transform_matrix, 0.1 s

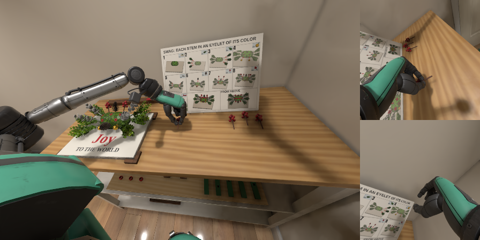R 679 148 1197, 50 8 -86, 85 14 51, 11, tips 15 29 124, 15 65 125, 6 44 74, -10 40 66, -21 39 59. L 464 290 852, -4 -5 -100, -53 85 -2, 0, tips 15 -37 124, 16 -53 125, 7 -44 69, -10 -41 62, -21 -40 56. Base. Head 34 28. Camera 198 52 1171, 57 49 -66, 54 -83 -16
right matrix: -0.159 0.850 0.502 0.679 0.987 0.135 0.083 0.148 0.003 0.509 -0.861 1.197; gripper: 0.011; thumb: 0.015 0.029 0.124; index: 0.015 0.065 0.125; middle: 0.006 0.044 0.074; ring: -0.010 0.040 0.066; little: -0.021 0.039 0.059
left matrix: -0.846 -0.532 -0.038 0.464 -0.531 0.846 -0.047 0.290 0.058 -0.020 -0.998 0.852; gripper: 0.000; thumb: 0.015 -0.037 0.124; index: 0.016 -0.053 0.125; middle: 0.007 -0.044 0.069; ring: -0.010 -0.041 0.062; little: -0.021 -0.040 0.056
base: 0.000 0.000 0.000
head: 0.593 0.489

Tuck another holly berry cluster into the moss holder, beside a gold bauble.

right matrix: -0.159 0.850 0.502 0.679 0.987 0.135 0.084 0.147 0.003 0.509 -0.861 1.197; middle: 0.007 0.043 0.074; ring: -0.010 0.040 0.065
left matrix: -0.859 -0.510 -0.040 0.473 -0.508 0.860 -0.046 0.274 0.058 -0.019 -0.998 0.852; thumb: 0.016 -0.041 0.123; index: 0.016 -0.051 0.125; ring: -0.010 -0.041 0.061
base: 0.001 0.000 0.024
